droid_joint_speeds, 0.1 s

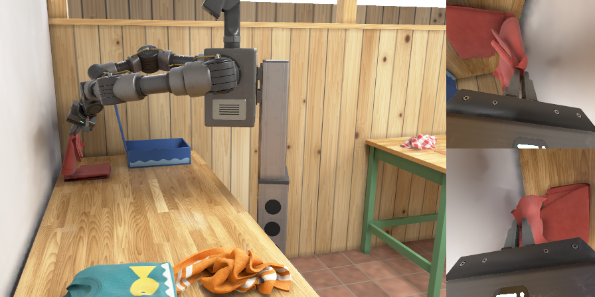R joints 98 8 -123 53 -55 -6 32, 786 -212 229, 53 -17 -83, -81 -37 -45, 7. L joints 82 -3 -89 54 -41 -24 63, 746 -97 227, 62 -36 -70, 77 42 47, 6. Torso joints 815. Base. Camera -66 1593 590, 9 -97 -24, -100 -9 0

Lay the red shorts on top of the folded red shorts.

[-0.07, 0.03, -0.05, -0.16, 0.21, 0.06, -0.22, 0.96, -0.09, -0.08, -0.04, -0.17, 0.28, -0.03, -0.07, 0.95, 0.000, 0.000, 0.000, 0.00]
